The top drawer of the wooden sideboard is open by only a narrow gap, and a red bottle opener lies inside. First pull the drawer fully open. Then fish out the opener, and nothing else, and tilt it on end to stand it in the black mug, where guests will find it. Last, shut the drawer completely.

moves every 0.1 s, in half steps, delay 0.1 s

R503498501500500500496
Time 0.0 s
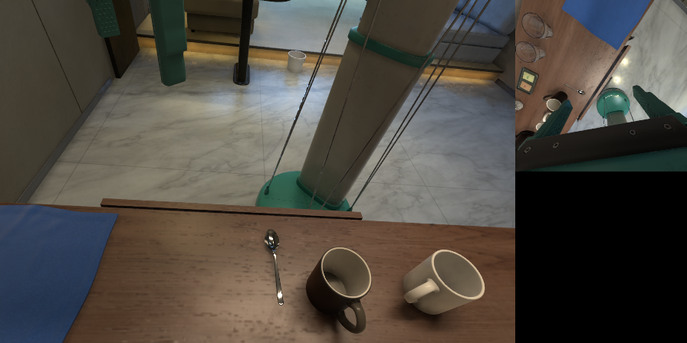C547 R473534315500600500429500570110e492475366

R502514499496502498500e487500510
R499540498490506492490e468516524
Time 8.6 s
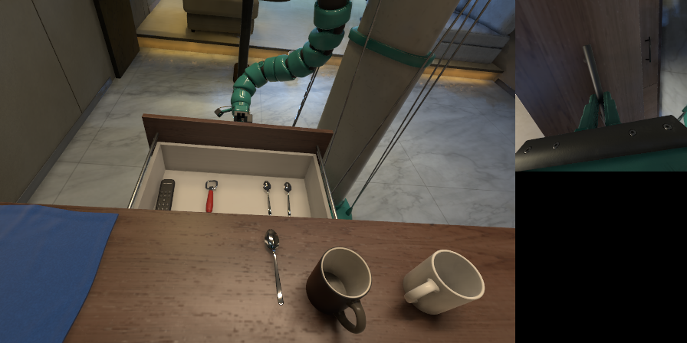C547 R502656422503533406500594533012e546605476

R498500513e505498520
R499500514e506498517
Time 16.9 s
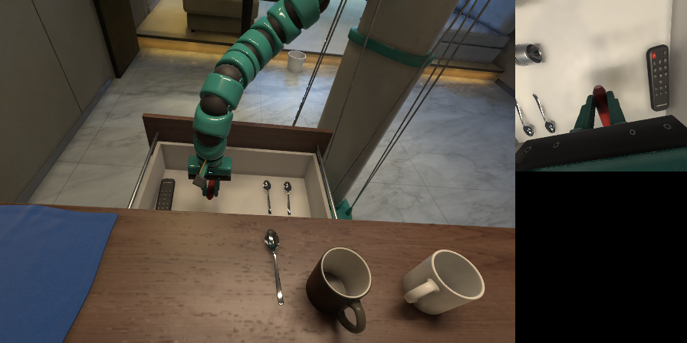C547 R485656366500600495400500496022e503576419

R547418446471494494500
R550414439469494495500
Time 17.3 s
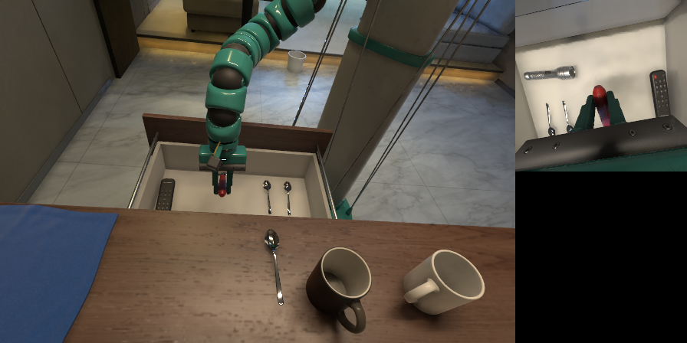C547 R494639355503597475400501492022e501573425

R550412437467496496500
R550412437467496496500
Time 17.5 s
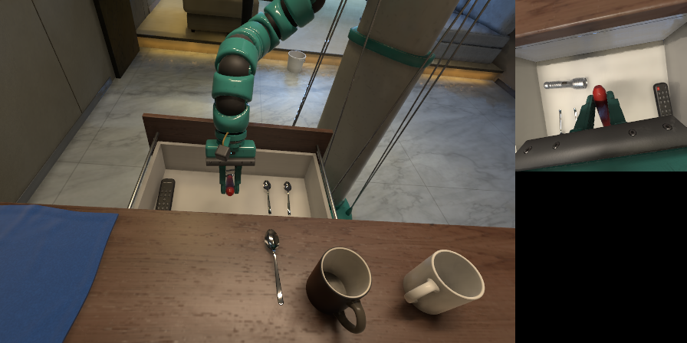C547 R499629348505593465400502491022e502572426

R550412439469496495500e505486497
R551410438470494497500e506484491
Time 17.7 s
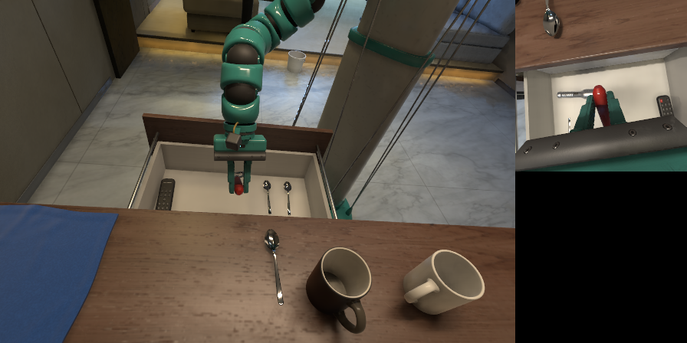C547 R504620342507589454401502489022e503571426

R552410440471494499500e509486488
R552408440471494499500
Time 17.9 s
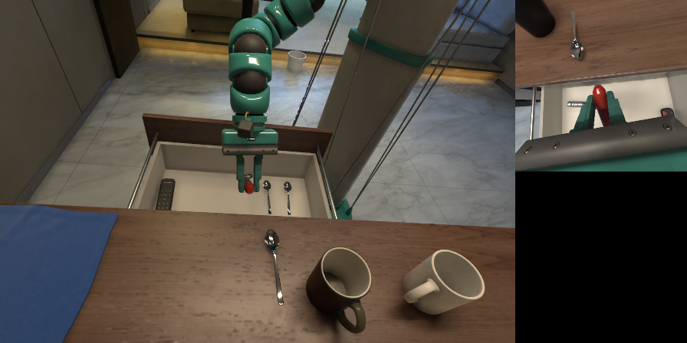C547 R509611336508584446401502487022e503569425

R552410440470494497500
R551412438472494496500
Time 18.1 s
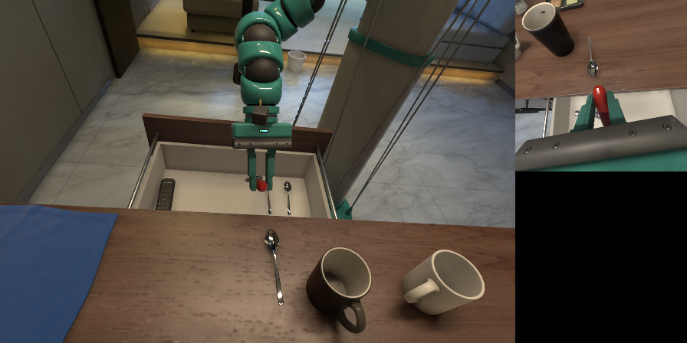C547 R515601330510578438401501485022e505568423

R552412435470496497500
R553414433470496497500
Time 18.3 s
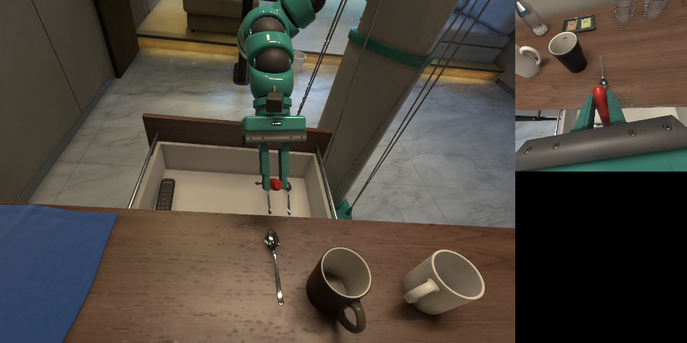C547 R520592323513571430401500483022e506567420

R555420429470496497500
R555424424470496497500e526490458
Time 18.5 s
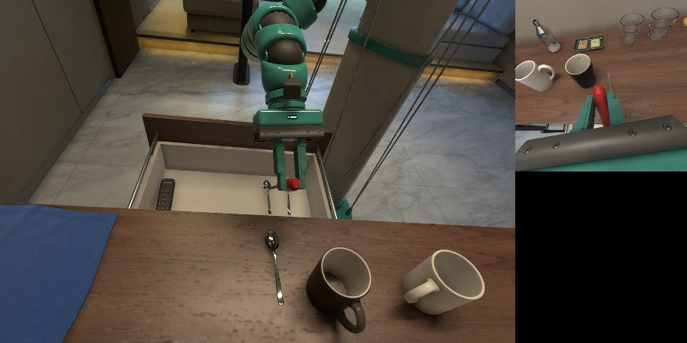C547 R525583316514563424402500481022e509566416

R554430420469496495500e530494456
R554434416466496495500e535500453
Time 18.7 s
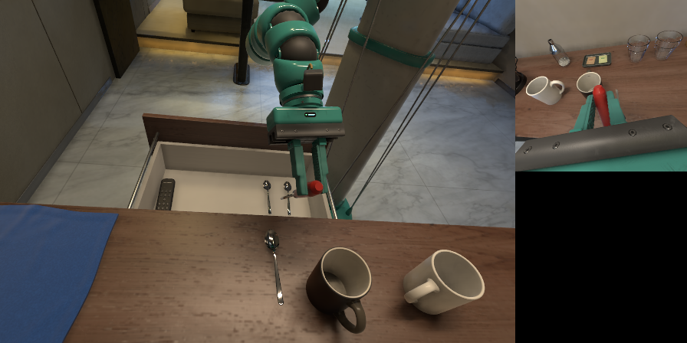C547 R531576308517554418402499480022e512565411

R551444415466498495500
R551450415466500495500
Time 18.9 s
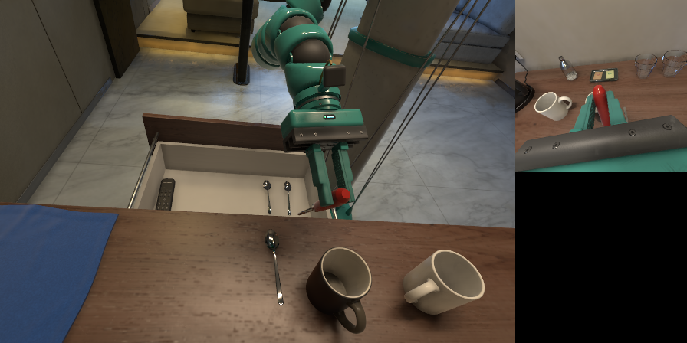C547 R536569298519544412402499478022e515564406

R544460426469502495500
R534470444476502498500
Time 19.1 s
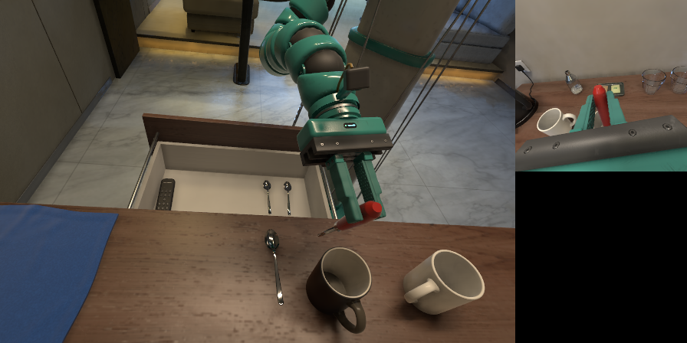C547 R541564289521533408402499478022e520565400

R520482467486502499500
R509492488493502500500
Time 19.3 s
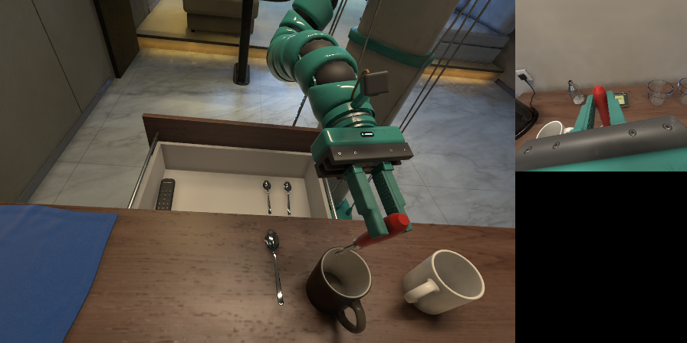C547 R544562284520526406402498478022e524566397

hold
hold
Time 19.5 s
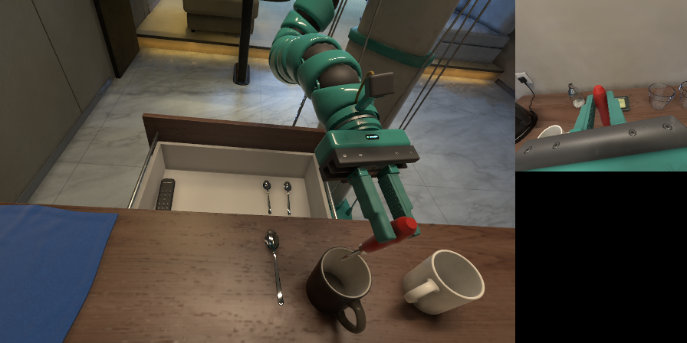C547 R545561283520524405402498479022e526566396

hold
R501524497
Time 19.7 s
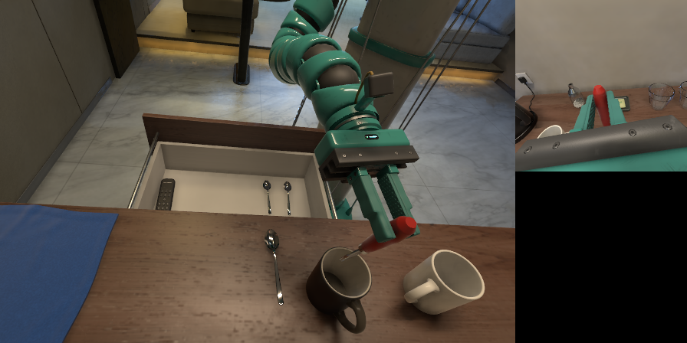C547 R545561283520524405402498479022e526566396

R502548496
R502570496
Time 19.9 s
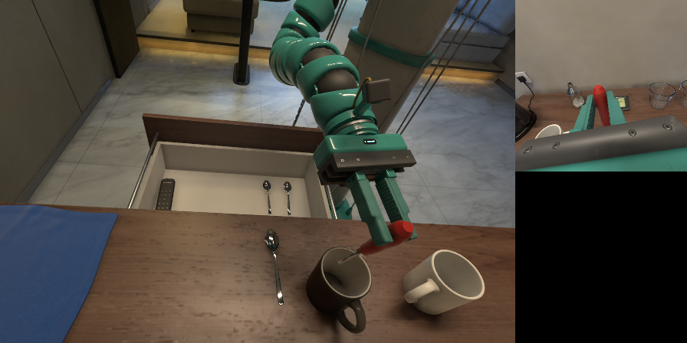C547 R545565283520524405402498479022e526567396

R501576495
R502576496
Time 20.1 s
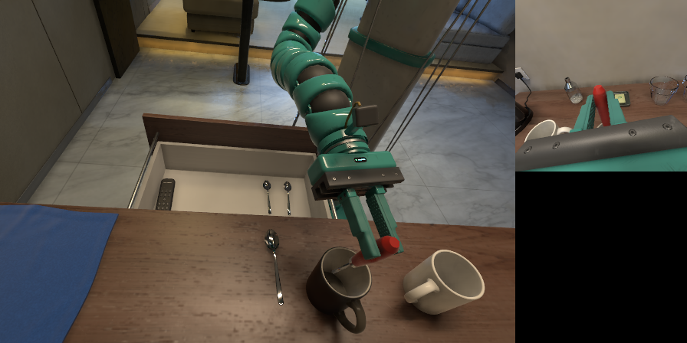C547 R545572282520524405402498479022e527570397

R501572497
R501554497
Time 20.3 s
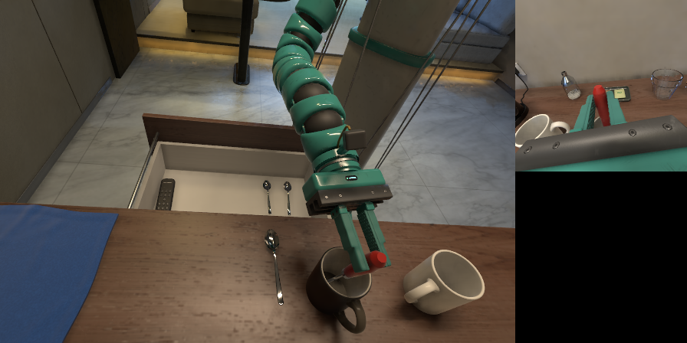C547 R545580282520524405402498479022e529573398

R501538497
R502526499
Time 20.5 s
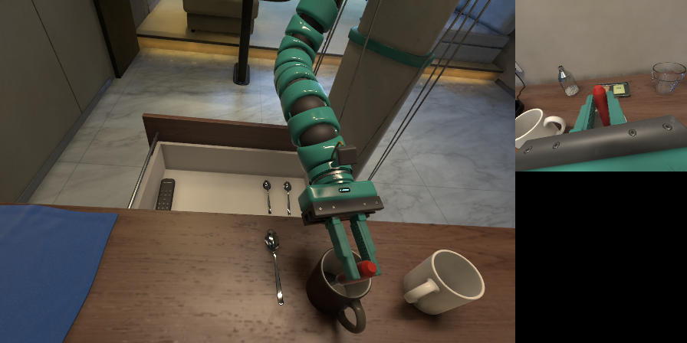C547 R545586281520524405402498479022e530576398

R503518501500500500523
R503510501
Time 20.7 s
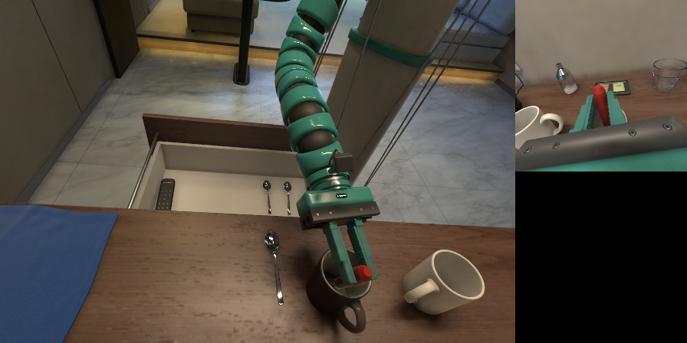C547 R545589281520524405402498479022e531577398

hold
hold
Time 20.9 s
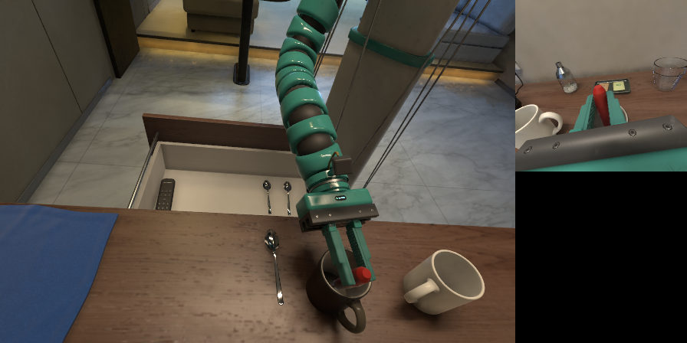C547 R545589281520524405402498479022e532578398

hold
hold
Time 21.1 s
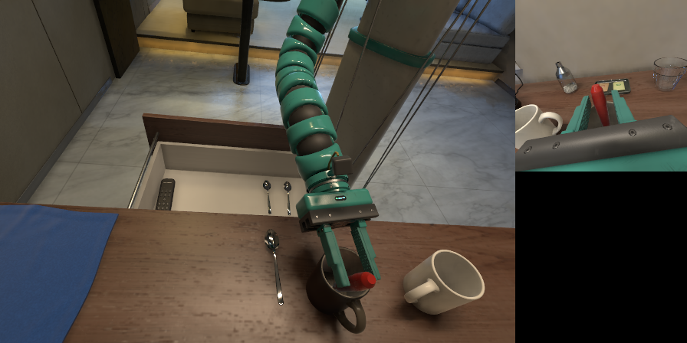C547 R545589281520524405402498479045e532578398

hold
hold
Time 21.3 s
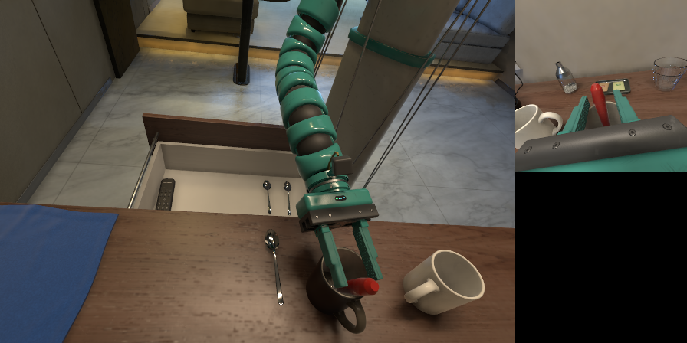C547 R545589281520524405402498479045e532578398

hold
R497484525
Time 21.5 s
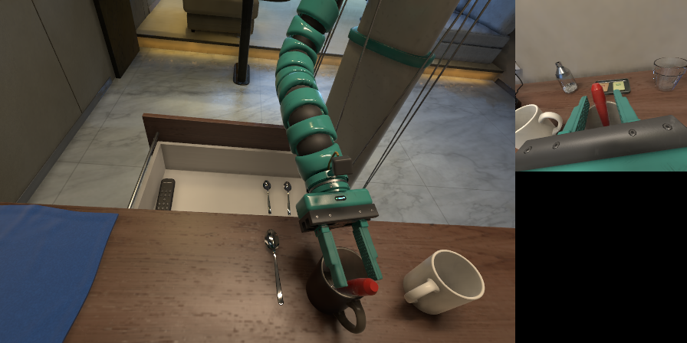C547 R545589281520524405402498479045e532578398

R492472552501500502503
R487470578499500505500e459504572
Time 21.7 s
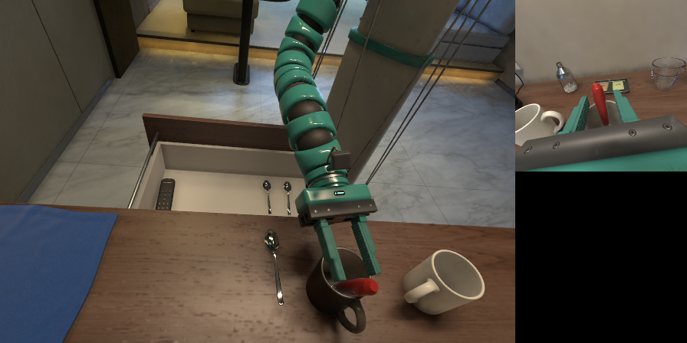C547 R544587284519524405402498480045e531578399

R479478597496500512494
R477492605494500520500
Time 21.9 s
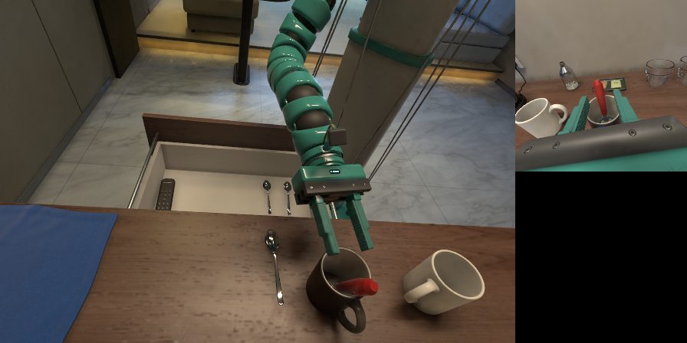C547 R542585293518525405402495480048e527578407

R477508608492498526487
R476518606491498527500
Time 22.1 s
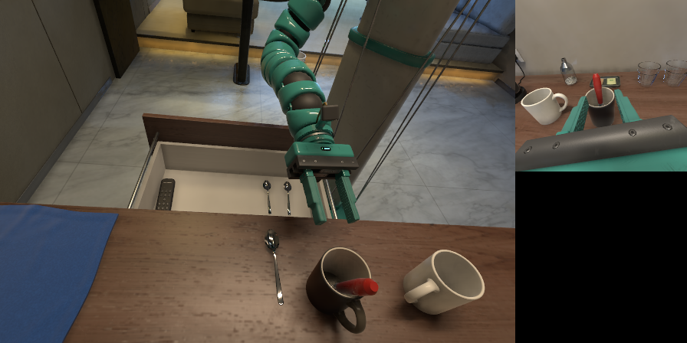C547 R539584304515524404403486481040e523580417

R476518606490498530497
R476518606490498530500
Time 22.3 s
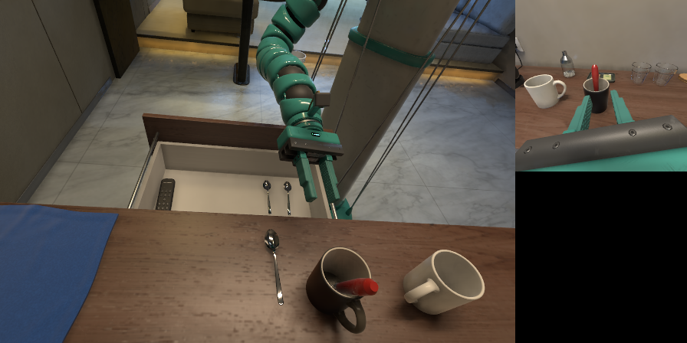C547 R536586316513522403405476482032e520582429

R477518608490496530496
R477520608490496530500
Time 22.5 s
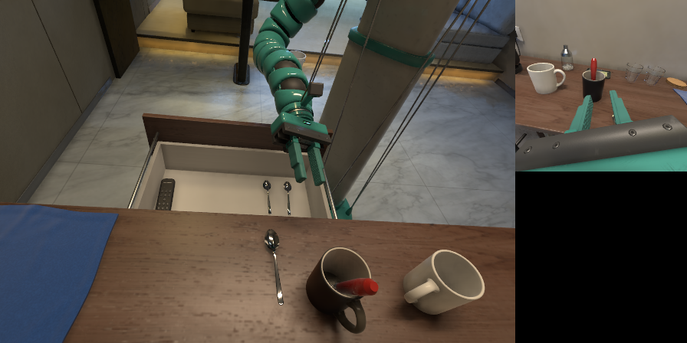C547 R533588327511521403408465482028e518583441

R477518608487498529495
R474520607489500528500
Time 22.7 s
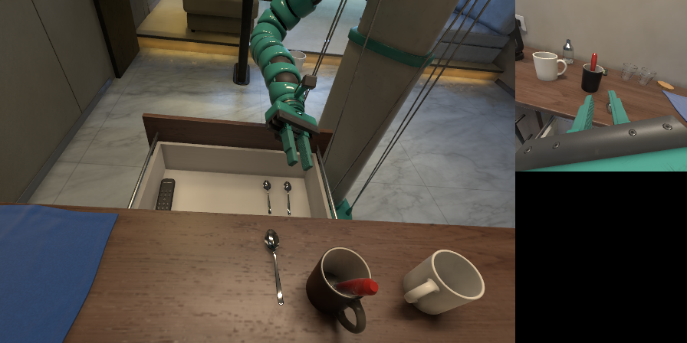C547 R530589338510518402412455483023e515582453

R477520608490500530496
R476518606488500531500
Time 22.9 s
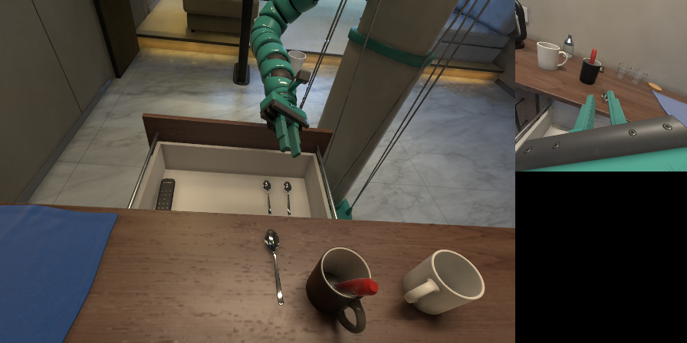C547 R526591350507516402417446485019e515582465

R476518606488500531496
R474520607488500531500
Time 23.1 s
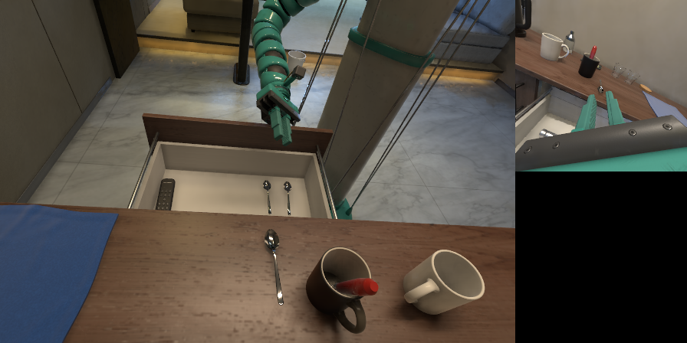C547 R524593361505512401424436488015e517580477

R473520606488502531495
R476522606491502531500
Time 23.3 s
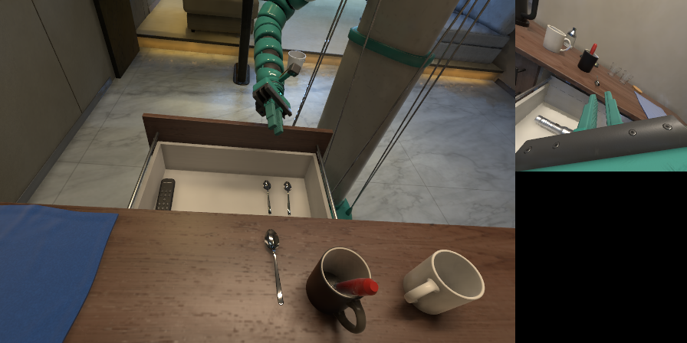C547 R521596372503510401432428491009e519578488

R475524604492502533500
R475532604493502535500
